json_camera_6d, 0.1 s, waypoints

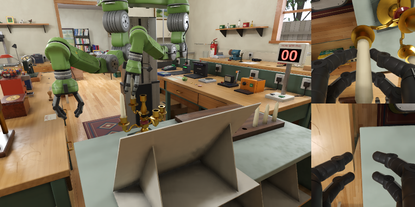R -350 43 780, 2 94 33, 89 -17 42, 29, tips 18 -23 147, 18 22 147, -18 22 147, -18 -22 147. L -126 -57 902, -20 94 26, 27 31 -91, 14, tips 19 15 146, 18 -15 146, -18 -7 143, -18 7 143. Base. Camera 1321, -2 -94 -33
{"right": {"position": [-0.350, 0.043, 0.780], "rotation": [-0.448, -0.289, 0.846, 0.894, -0.168, 0.416], "gripper": 0.029, "thumb": [0.018, -0.023, 0.147], "index": [0.018, 0.022, 0.147], "middle": [-0.018, 0.022, 0.147], "ring": [-0.018, -0.022, 0.147]}, "left": {"position": [-0.126, -0.057, 0.902], "rotation": [0.942, 0.118, 0.315, 0.267, 0.307, -0.914], "gripper": 0.014, "thumb": [0.019, 0.015, 0.146], "index": [0.018, -0.015, 0.146], "middle": [-0.018, -0.007, 0.143], "ring": [-0.018, 0.007, 0.143]}, "base": [0.000, 0.000, 0.000]}

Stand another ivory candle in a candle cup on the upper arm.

{"right": {"position": [-0.350, 0.042, 0.780], "rotation": [-0.448, -0.289, 0.846, 0.894, -0.167, 0.417], "gripper": 0.030, "thumb": [0.018, -0.023, 0.146], "index": [0.018, 0.023, 0.147], "middle": [-0.018, 0.023, 0.147], "ring": [-0.018, -0.023, 0.147]}, "left": {"position": [-0.126, -0.056, 0.903], "rotation": [0.940, 0.120, 0.318, 0.268, 0.314, -0.911], "gripper": 0.016, "thumb": [0.019, 0.017, 0.146], "index": [0.018, -0.016, 0.146], "middle": [-0.018, -0.007, 0.143], "ring": [-0.018, 0.008, 0.143]}, "base": [0.000, 0.000, 0.000]}
